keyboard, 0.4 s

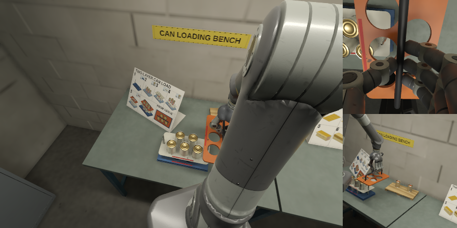R 248 640 436, 0 100 0, 98 0 -21, 6, tips 0 -15 175, 30 14 178, 0 14 177, -30 14 178. Base. Camera 927, 0 76 65, 100 0 0

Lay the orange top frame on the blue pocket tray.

> a27 f2 w5 q16 x6
